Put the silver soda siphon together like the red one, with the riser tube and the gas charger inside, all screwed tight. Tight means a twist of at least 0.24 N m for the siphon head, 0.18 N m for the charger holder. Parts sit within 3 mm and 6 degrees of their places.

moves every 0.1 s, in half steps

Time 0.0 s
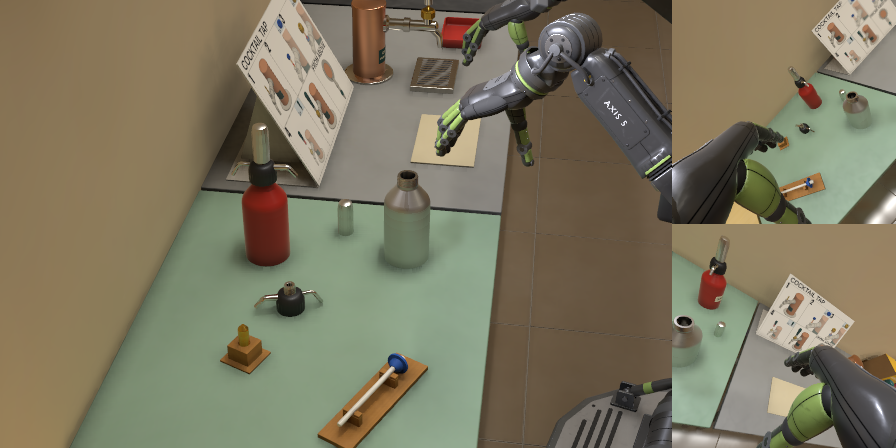C535 R569731698500600500410500544096t515488623i521606624m504606625r487607622l472604602e625700754 L550709590500600500590500456096t515512623i521394624m504394625r487393622l472396602e617706540

R502498501 L502498501
B503504503
B512513510
B523524518
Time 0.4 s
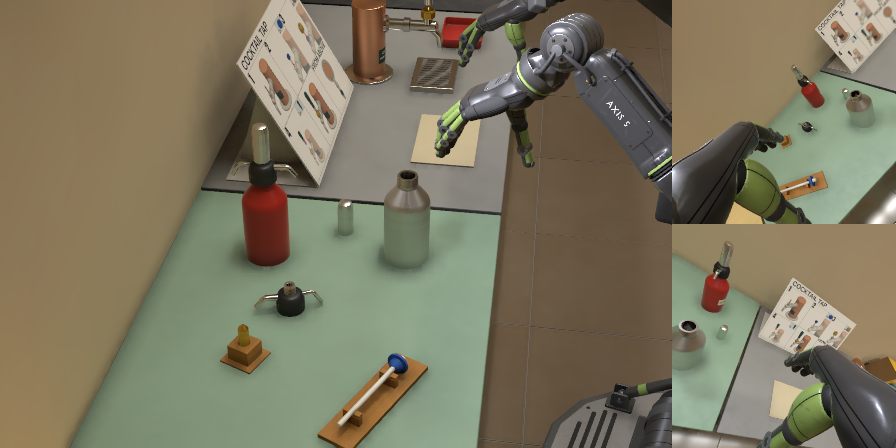C535 R566730694499600500409499542096t515488623i521606624m504606625r487607622l472604602e621700752 L549708587499600500591501458096t515512623i521394624m504394625r487393622l472396602e616706538

B531532524
B535537527
B534537527
B529531524
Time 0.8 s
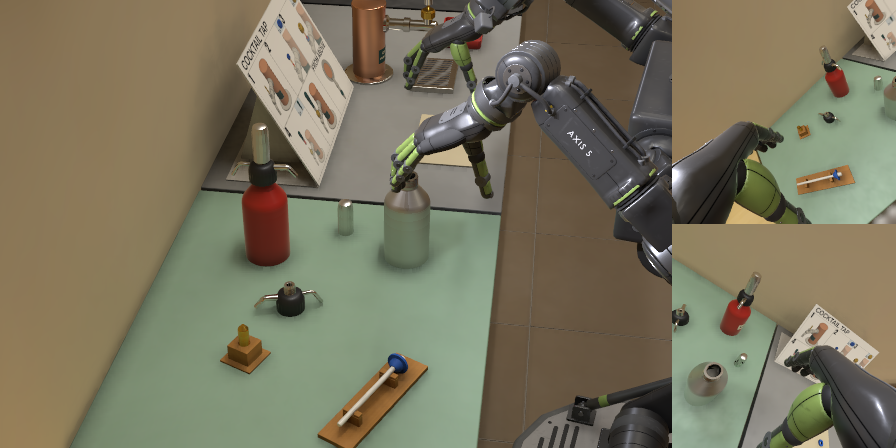C535 R540731677501600500406501534096t515488623i521606624m504606625r487607622l472604602e594700740 L531710568501600500594499466096t515512623i521394624m504394625r487393622l472396602e606706526

B520521517
B508509507
hold
hold
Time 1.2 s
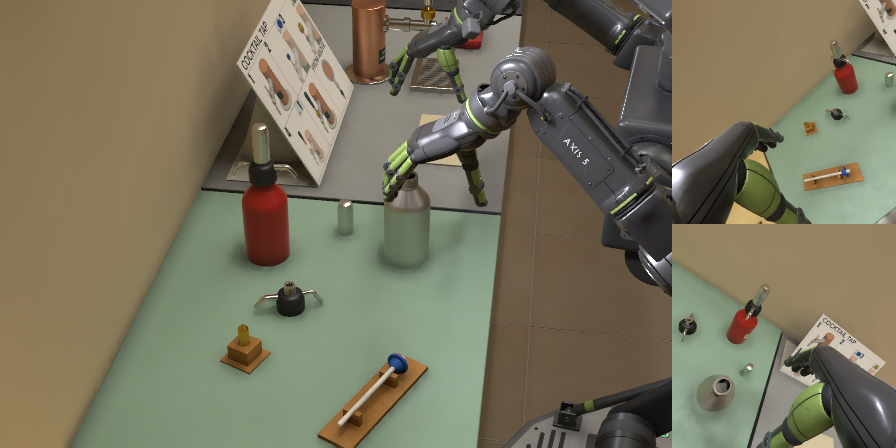C535 R537730673500600500405500532096t515488623i521606624m504606625r487607622l472604602e585700737 L531709564500600500595500468096t515512623i521394624m504394625r487393622l472396602e603705522

L502498501
hold
hold
hold
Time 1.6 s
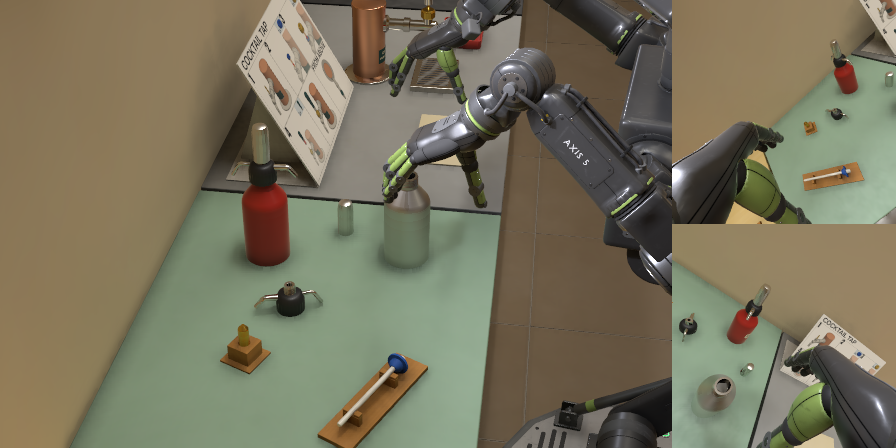C535 R536731672500600500405500532096t515488623i521606624m504606625r487607622l472604602e585700736 L530710563500600500595500468096t515512623i521394624m504394625r487393622l472396602e603706522

hold
hold
hold
hold
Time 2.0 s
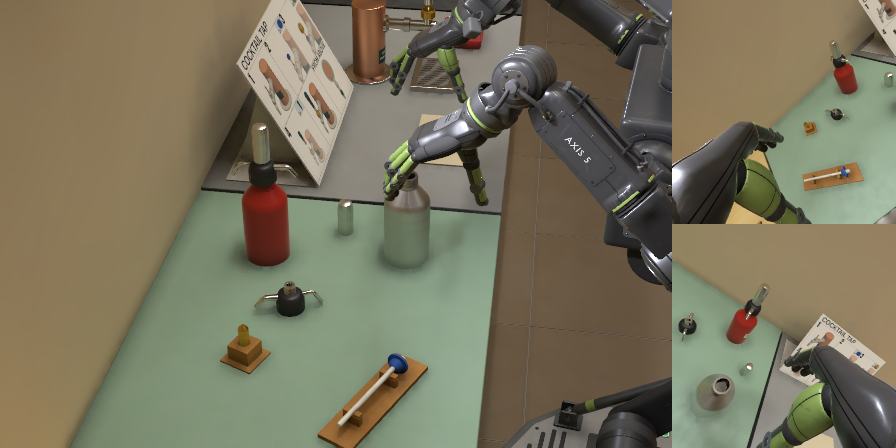C535 R536731673500600500405500532096t515488623i521606624m504606625r487607622l472604602e585700736 L530709564500600500595500468096t515512623i521394624m504394625r487393622l472396602e603706522

Li499500500m500505500r500501500
Li497500500m500529496r500518501l500505503
Li495500500m501553477r501547490l503533506
Li495500500m502553460r502563461l507560489
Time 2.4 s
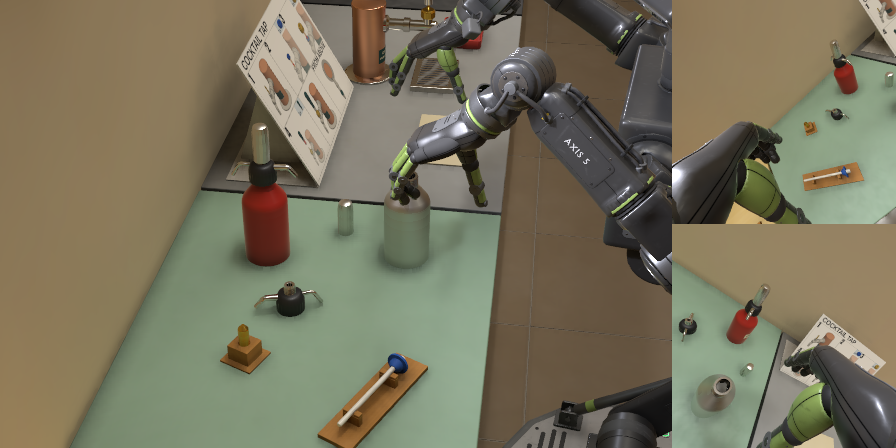C535 R536731673500600500405500532096t515488623i521606624m504606625r487607622l472604602e585700736 L530709564500600500595500468081t515512623i517395624m505436613r488428618l474417609e603706522

Lm502532455r502545450l507558460
Lm501511471r501518457l502530454
Lm500501489r501502480l501506472
Lm500500497l501499491
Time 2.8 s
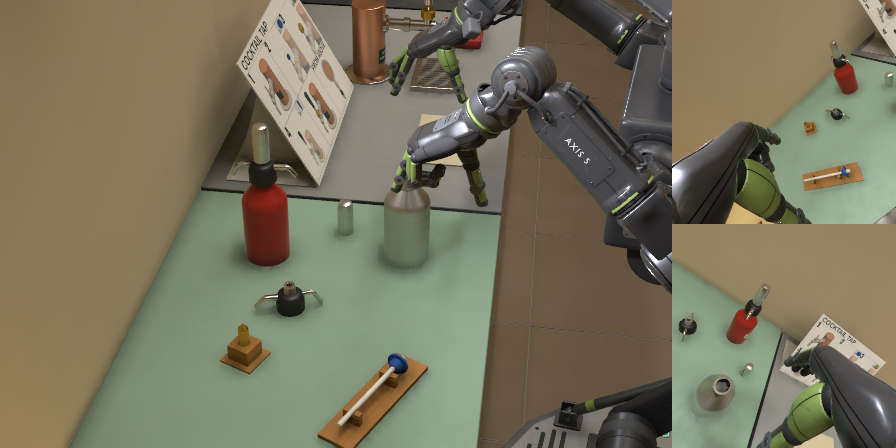C535 R536731673500600500405500532096t515488623i521606624m504606625r487607622l472604602e585700736 L530709564500600500595500468072t515512623i515395624m506456576r490460568l478461564e603706522

Lr500500498l501500498
Lr500500498l501500498
L499504502498500499500l500500498
L490524500495500496500
L475558496489500494500l500500498e477526494
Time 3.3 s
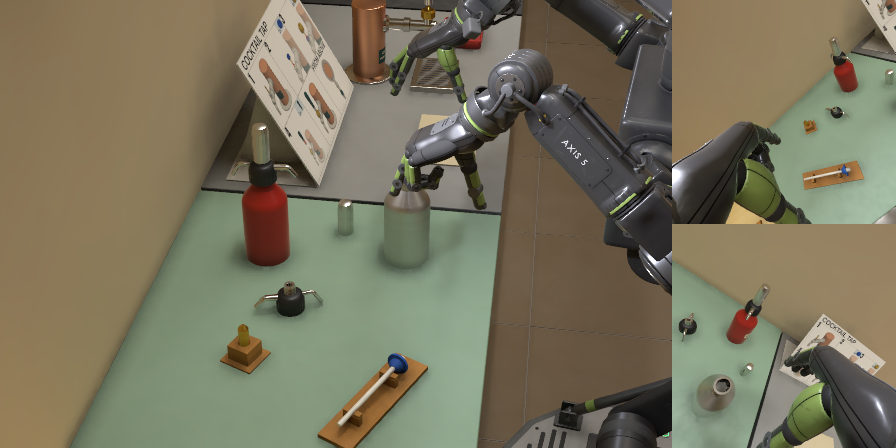C535 R536731673500600500405500532096t515488623i521606624m504606625r487607622l472604602e585700736 L529712564502600498595498468072t515512623i515395624m506456575r490460566l479462561e602706522

L464592494482500491500e461544492
L458624498475504486500l500499499e449556493
L461646508471508485500e443564498
L467658522467514487500e440574502
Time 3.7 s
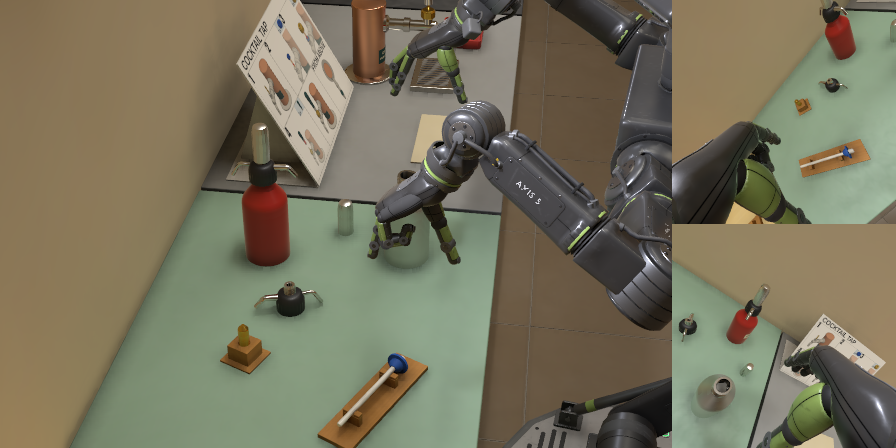C535 R536731673500600500405500532096t515488623i521606624m504606625r487607622l472604602e585700736 L521738562511598481593483466072t515512623i515395624m506456575r490460566l478461560e592718521

L477658536466520491500e439582506
L489648550470524497500
L500632561474528500500
L509612566479528504500e461576520
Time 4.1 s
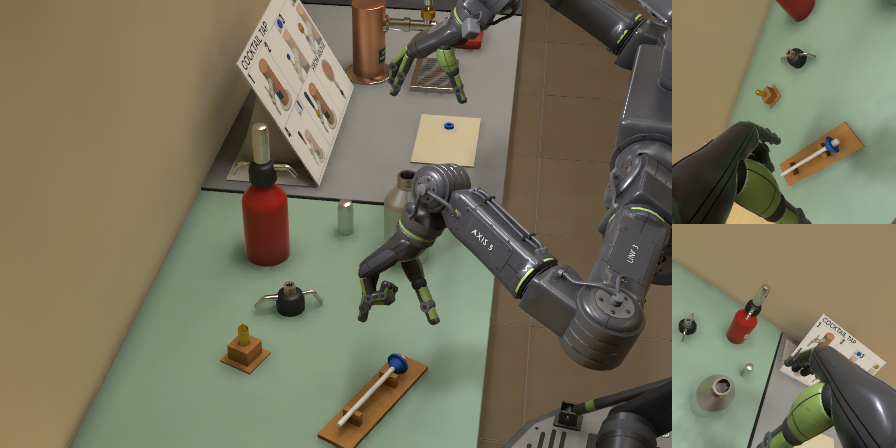C535 R536731673500600500405500532096t515488623i521606624m504606625r487607622l472604602e585700736 L517771571510590458585470456072t515512623i515395624m506456575r490460566l478461560e579737523

L513588564485526506500e468560521
L517562556491522505500
L514538541495516503500
L508518522498508503500
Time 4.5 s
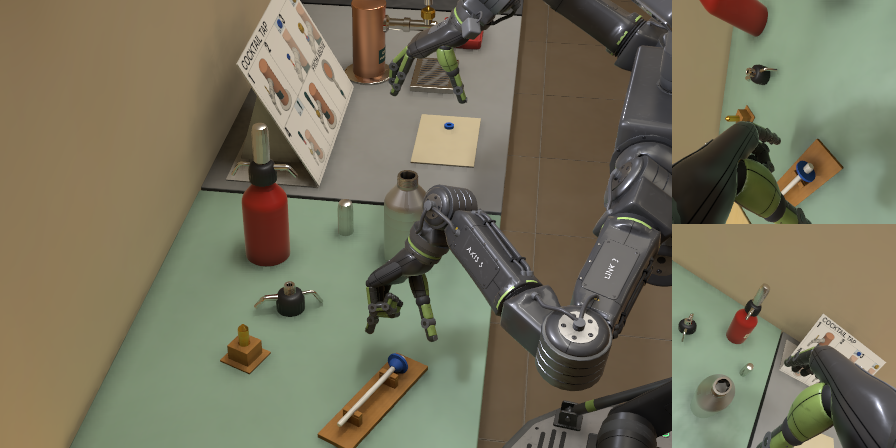C535 R536731673500600500405500532096t515488623i521606624m504606625r487607622l472604602e585700736 L520787583499586449578469445072t515512623i515395624m506456575r490460566l478461560e573748528

hold
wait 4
L503496502
hold
L503496502
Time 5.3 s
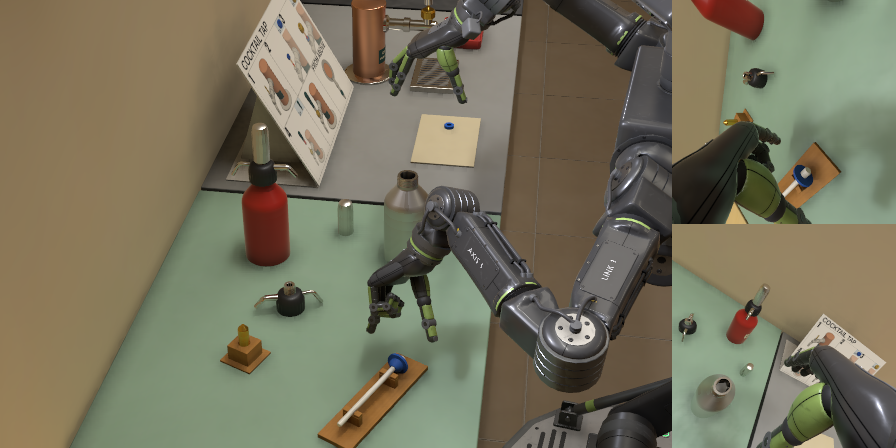C535 R536731673500600500405500532096t515488623i521606624m504606625r487607622l472604602e585700736 L520787584498586449577469445072t515512623i515395624m506456575r490460566l478461560e573749528

hold
hold
L503496500
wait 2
R511490524482498506500e524504544
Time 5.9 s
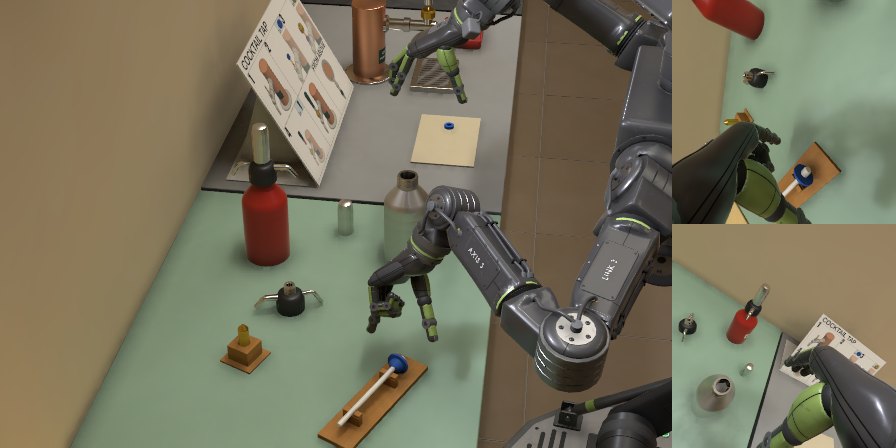C535 R536731673500600500405500532096t515488623i521606624m504606625r487607622l472604602e585700736 L520787583498586449577469445072t515512623i515395624m506456575r490460566l478461560e573748528

R518488545462496513500e548528591
R518516552442496518500
R509556543430494521500
R499586527424494522500
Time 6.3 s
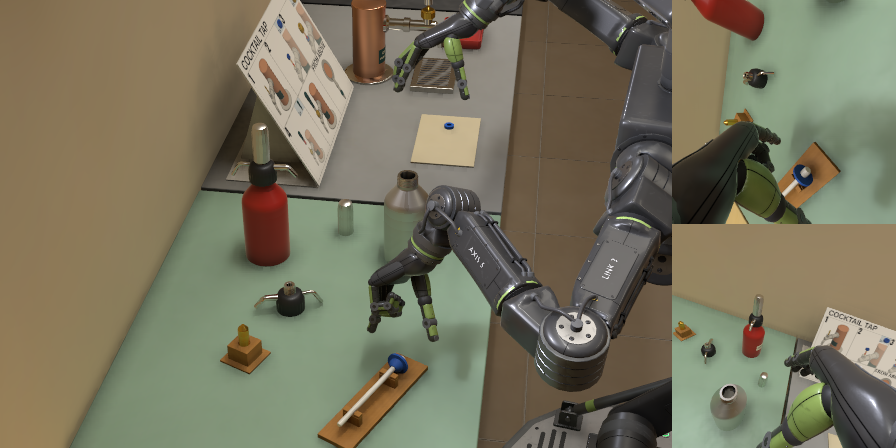C535 R538735681488591461404500529096t515488623i521606624m504606625r487607622l472604602e598716759 L520787584498586449577469445072t515512623i515395624m506456575r490460566l478461560e573748528

R490606513424494522500
R486618502426494520500
R485624496430494518500 L503498500
R483624492432494518500
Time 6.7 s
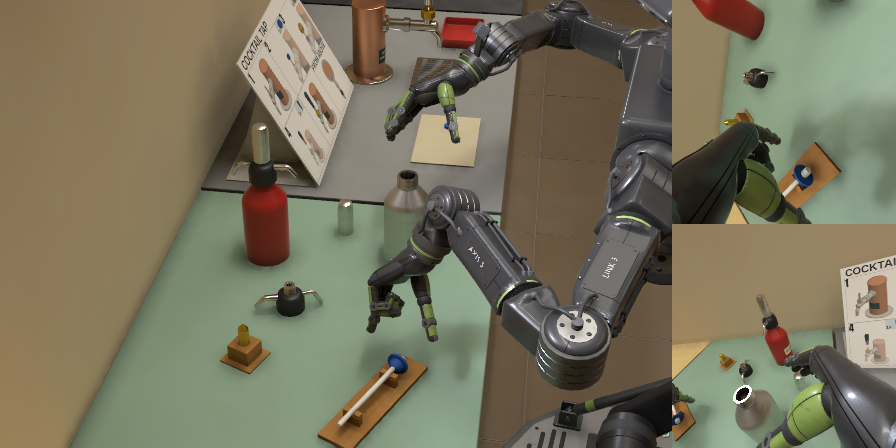C535 R534759680480554419403500524096t515488623i521606624m504606625r487607622l472604602e616750771 L520787584498586449577469445072t515512623i515395624m506456575r490460566l478461560e573748528

R485622490436494516500
R487606490447496512500
R487582490461498508500
R491548495478500506500
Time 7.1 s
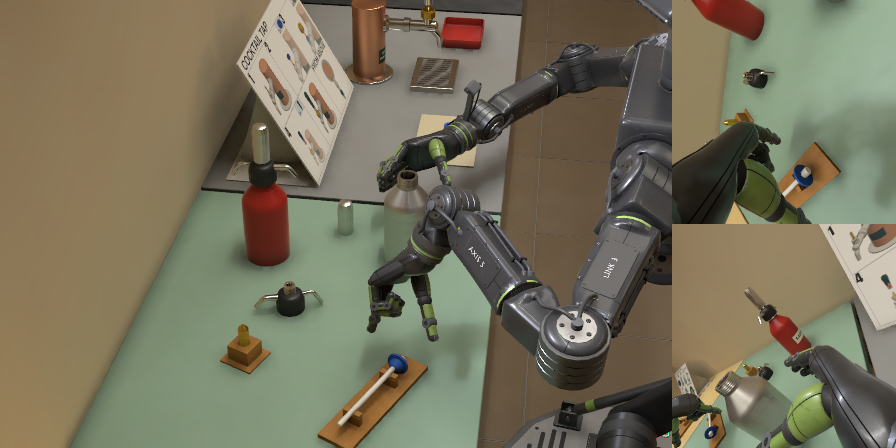C535 R531780677480517403402500520096t515488623i521606624m504606625r487607622l472604602e624770766 L520787584498586449577469445072t515512623i515395624m506456575r490460566l478461560e573748528

hold
hold
R503498500
hold
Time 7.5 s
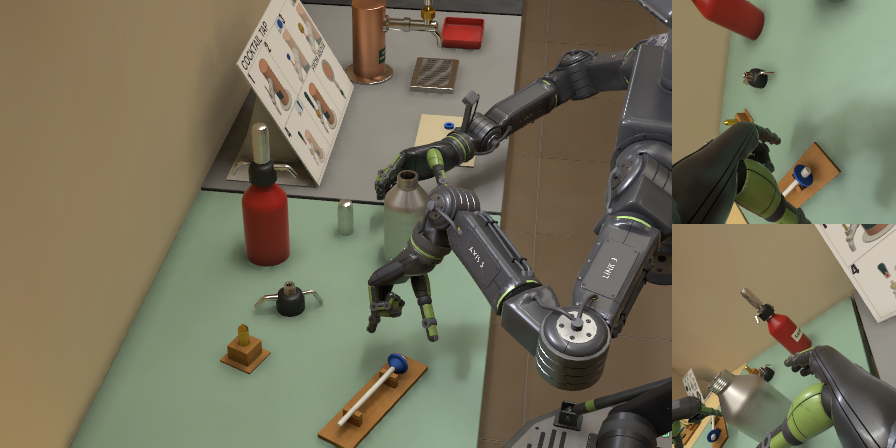C535 R530782677480513403402500521096t515488623i521606624m504606625r487607622l472604602e624772765 L520787584498586449577469445072t515512623i515395624m506456575r490460566l478461560e573748528

hold
hold
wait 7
R498500483 L503508500t500492502i500514502
R493502464 L504518498t500488502i500517502
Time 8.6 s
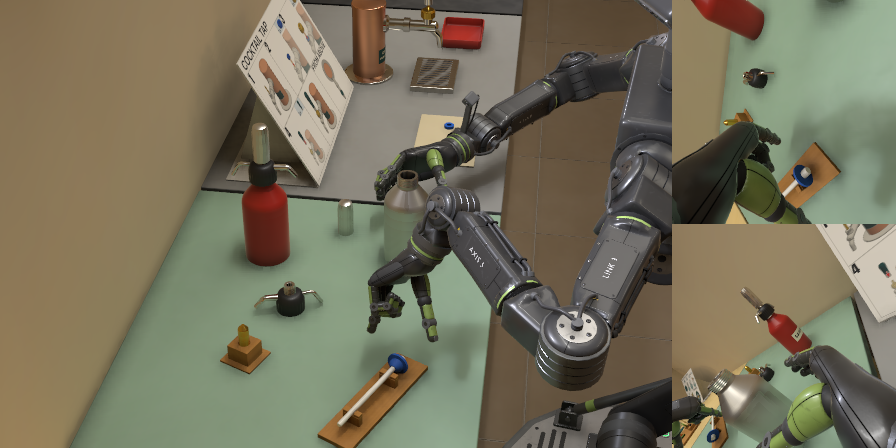C535 R530782676480514403402500521096t515488623i521606624m504606625r487607622l472604602e623774764 L520788584498586449577469445069t515511623i515398625m506456575r490460566l478461560e573748528

R490504451 L504524498t500489501i500515501
R489504446 L504524498t500489500i500511500
R490506444 L504522498t500491500i500511500
R492504445t500504501i500495501m500495500r500495500l500497502 L506520499t500490500i500511500
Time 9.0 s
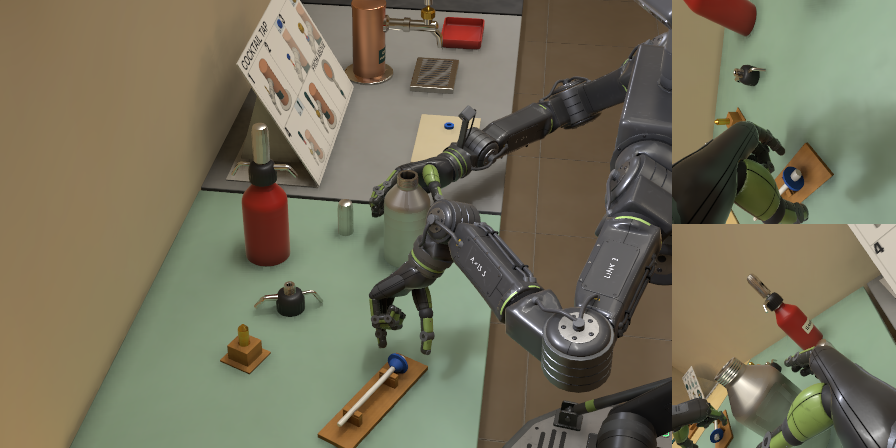C535 R527784664480514403402500520096t515488623i521606624m504606625r487607622l472604602e620785754 L520793583498586449577469445044t515496625i515417626m506456575r490460566l478461560e575748527

R494504452 L506520499t500490500i500511500
R495504461i500493501m500495500r500495500l500497502 L506518499t500491500i500511500
R497502478t500507500i500494500m500495500r500495500l500496502 Lt500491500i500506500
Rt500506500i500495500m500495500r500495500 L502500501t500491500i500505500
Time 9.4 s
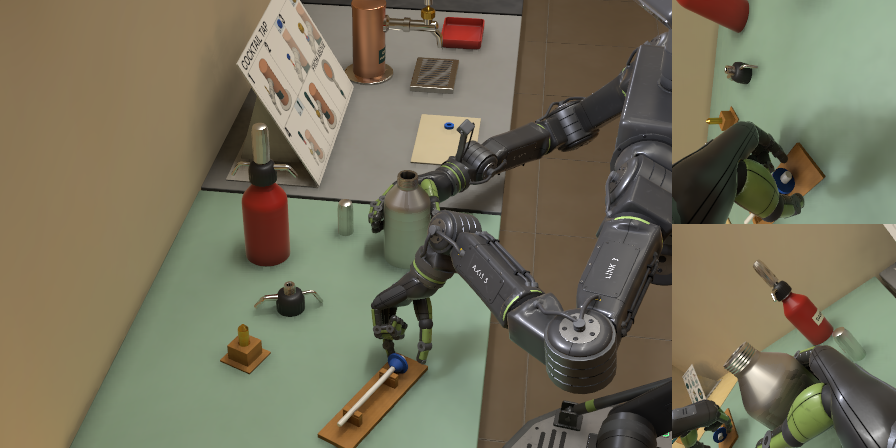C535 R526785655480514403402500521090t515493624i521597626m504600625r488600622l472600604e617791745 L521798582498586449577469445027t515485625i515430626m506456575r490460566l478461560e576748526

Rt500505500i500496500m500495500r500495500l500497501 Lt500490500
Rt500505500i500495500m500495500r500495500l500499501 Lt500491498i501512497m500500499r500500499l501500499
Rt500506500m500495500r500495500 Lt500496500i500501500r500500501l501500500
Rt500506500i500496500m500495500r500495500l501491504 Lt500499500r500500501
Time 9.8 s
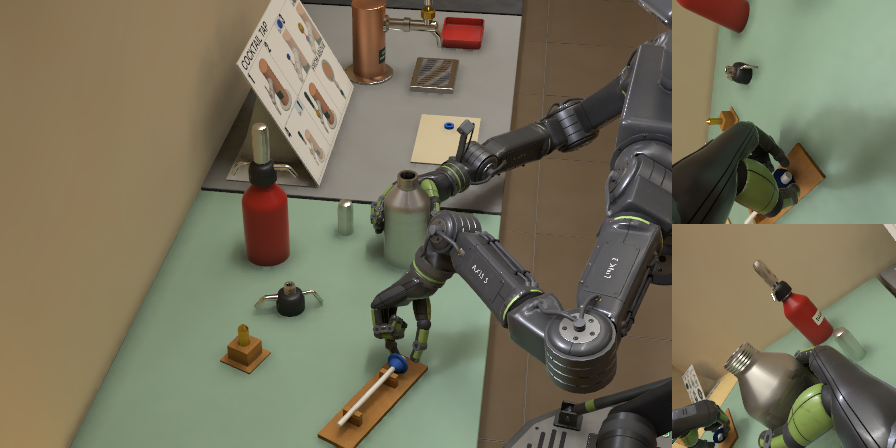C535 R526785655480514403402500521077t515501624i521592625m504594625r488594622l472598606e617791745 L521798583498586449577469445012t515474624i516437624m506456574r490460565l479461559e576748526

Rt500501500i500501500m500495500r500495500l500499501 Lr500500501
R504496501m500495500r500495500l500498501 Lm500500501
Rm500495500r500495500l500502499
Rt500503500i500499500m499500500r499500500l500499500
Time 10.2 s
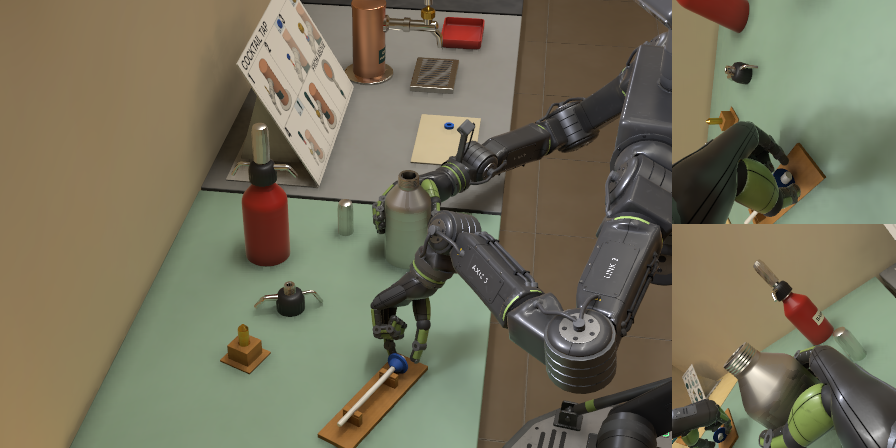C535 R526785655480514403402500521075t515500624i521592625m504589625r488589622l472595607e617791745 L521798583498586449577469445015t515475625i515432626m506456574r490460566l479461560e576748526

Rt501522500i500490501m500496500r500498500
Rt502541496i500480500m500492499r500496500l500497501
Rt503552489i499475498m501486498r501493500l500496502 L503498500
Rr501492500l500495502 L501498496
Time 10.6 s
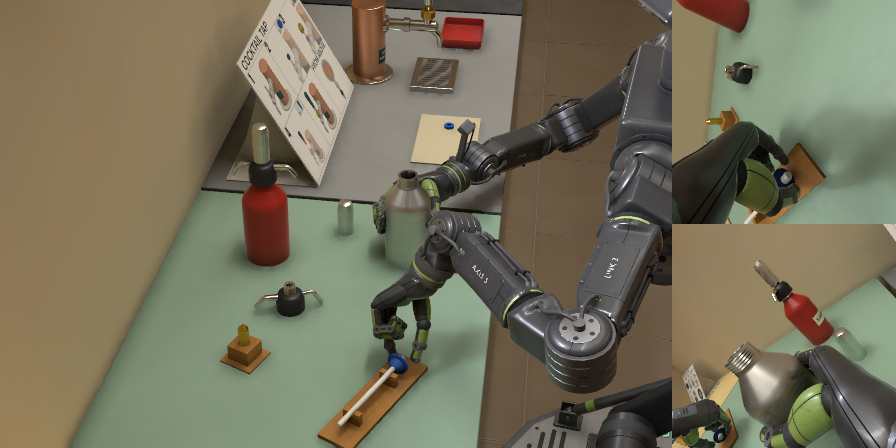C535 R526785655480514403402499521067t516505624i521588626m504588625r487589622l472593608e617791745 L521798582498586449577469445015t515475625i515432626m506456575r490460566l479461560e576748526

Rm500486498 L499500494t500494500i500506500
Rt501546490r500492500l501496501
Ri500476499 L502498501500502500500t500494500i500507500
L502496501t500495500i501506500
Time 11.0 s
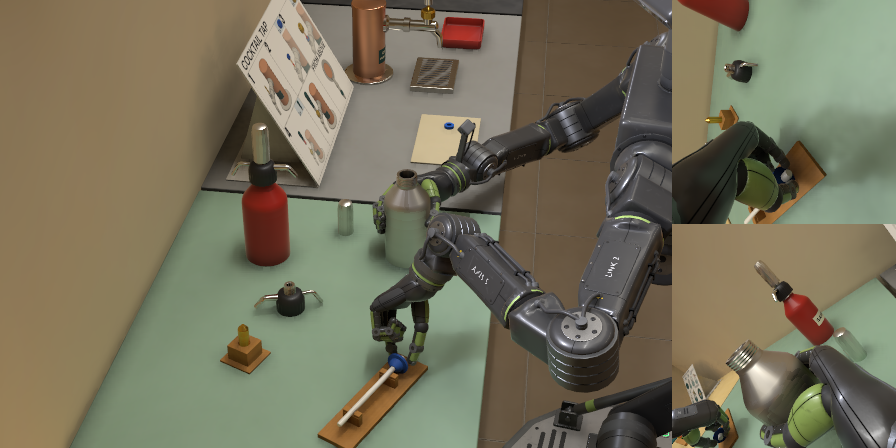C535 R526784655480514403402499521067t517506624i520588625m503588625r487589622l472593608e617791745 L521798582498586449577469444007t515469625i516438626m506456575r490460566l479461560e576747526

Rl502495502 L502496501500500500500t499495500i500505500
Lt500498499i500504499
Lt500492498i501509497m500500498r500500499l500500499
Rt499547490l501497501 Lt501487496i502514495m500500497r500500497l500500497
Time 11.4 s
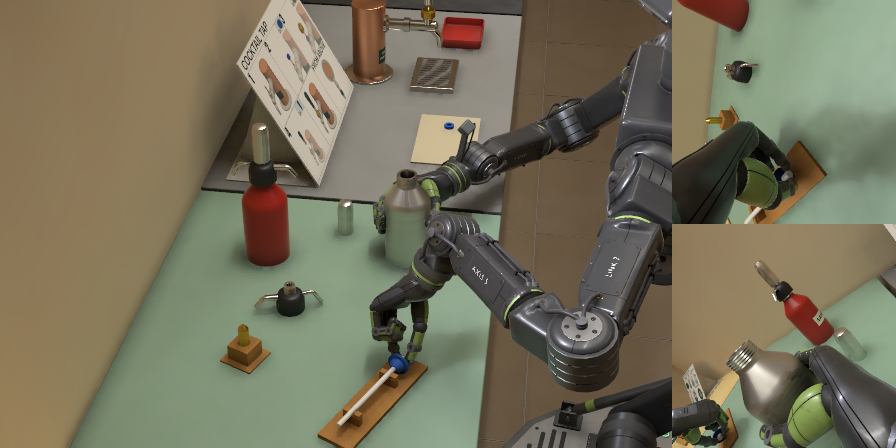C535 R526785655480514403402499521067t517506624i520588625m503588625r487589622l472593608e617791745 L521798582498586449577469444002t515466624i516443626m506456574r490460566l479461560e576747526

L502490501i502512496m500500497
L503478502i502512496m500500497r500500497
L504462501t502489496i502510496m500500497r500500497l501499497
L503446500t501495498i501505498m500500497
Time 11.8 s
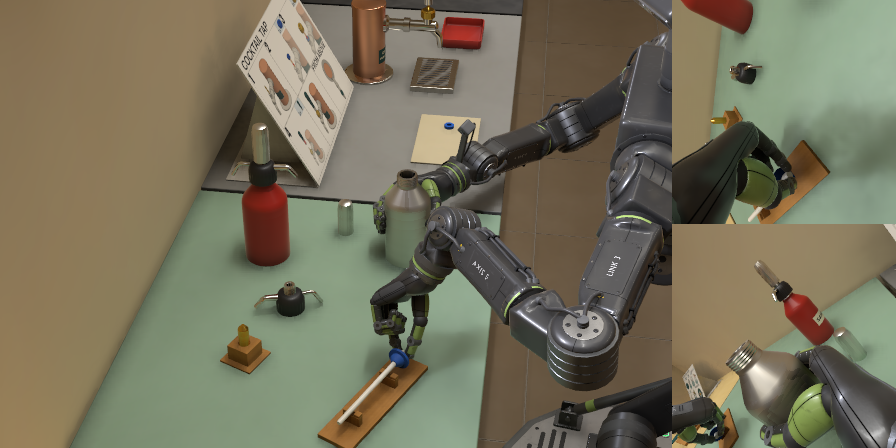C535 R526784655480514403402499521067t517506624i520588625m503588625r487589622l472593608e617791745 L521794582498586449577469444000t515465624i516444625m506456570r490460562l479460556e576746526

L503442500t501497499i501503499m500500497r500500497
Rt498547490m501486498r501492500 L503450500i500503499m500500497r500499498l500499498
L502466501t501494498i501505498
L502484501t501493498i501506498m500500498r500499499
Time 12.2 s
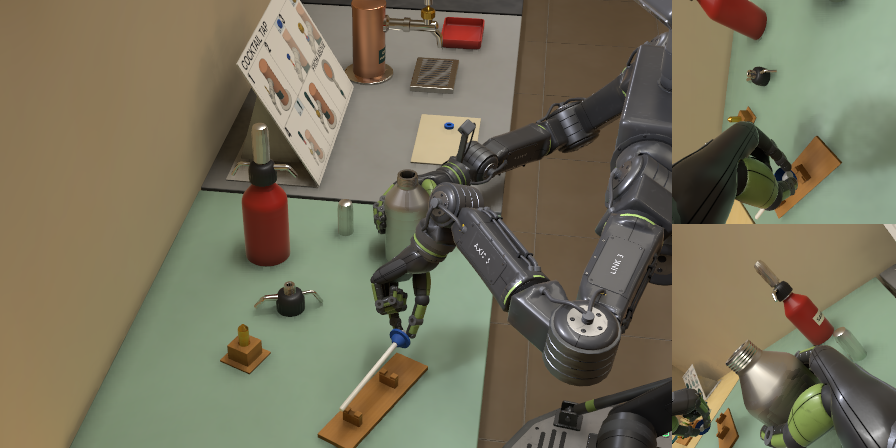C535 R526785655480514403402500521067t516506624i521588625m504588625r487589622l472593608e617791745 L521783581498586449577469444002t515466624i516443625m506456567r490459559l479459553e575744526

Lr500499499
Lt501492498i501507498m500500498r500499498l500500499
hold
L501484508505498497500m500499498r499499498l500500498
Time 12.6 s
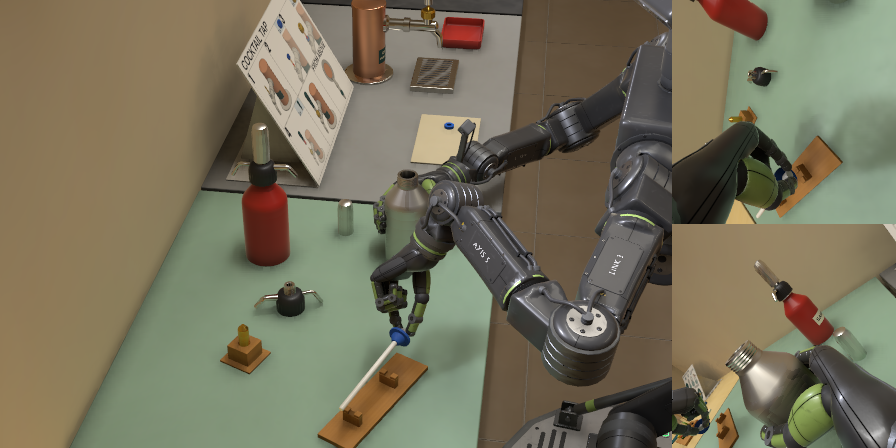C535 R526784655480514403402500521067t516506624i521588625m504588625r487589622l472593608e617792745 L521783581498586449577469444001t515465624i517443625m506456565r490458558l479459553e575744526

L500462520516492492500
L498436534528486487500
L500412548540482481500
L503400558547480479500e453510534
